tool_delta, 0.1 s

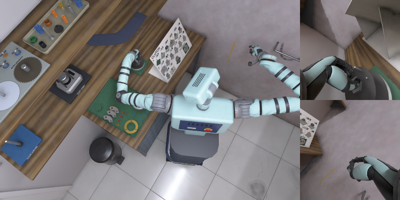R 564 1188 736, 1 97 26, 3 -26 97, 0, tips 28 65 80, 24 92 102, 4 34 54. L -219 1397 888, -4 99 10, -33 8 -94, 23, tips 13 -21 105, 20 -57 105, 5 -57 105. Base. Camera 2351, -8 93 35, 100 8 0

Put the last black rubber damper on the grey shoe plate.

R500500500t500500500i500500500m500500500 L500501501500500500501t500500500i500500500m500500500 B500500500
